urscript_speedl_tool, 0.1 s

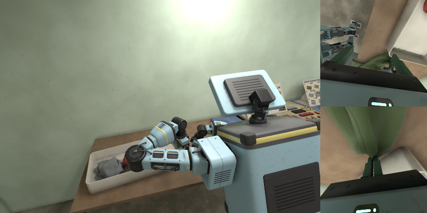R 181 846 1011, -35 93 12, -33 0 -94, 4. L 86 664 786, 10 99 4, -35 0 94, 110. Base. Camera 906, -4 40 92, 100 9 0

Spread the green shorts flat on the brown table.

speedl(in_tool([-0.018, -0.062, -0.124, 0.05, 0.07, 0.13]), a=5) # right
rq_move(252) # right
speedl(in_tool([0.000, 0.000, 0.000, 0.00, 0.00, 0.00]), a=5) # left
rq_move(0) # left
set_base([0.000, 0.000, 0.00])
